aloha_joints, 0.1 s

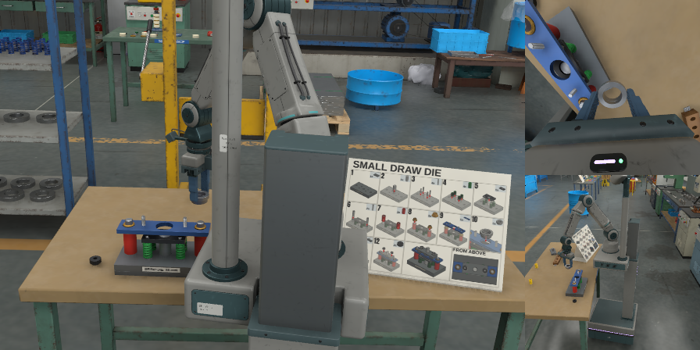R joints -35 31 14 119 -14 32 -17, 359 313 170, 0 -1 -100, 97 -24 0, 52. Torso joints 615. Base. Camera -1068 -55 809, 92 13 -37, 15 -99 3
[-0.612, 0.535, 0.238, 2.084, -0.243, 0.552, -0.305, 0.47, 0.615, 0.000, 0.000, 0.000]

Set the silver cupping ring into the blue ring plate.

[-0.715, 0.523, 0.290, 2.093, -0.281, 0.566, -0.308, 0.38, 0.615, 0.000, 0.000, 0.000]
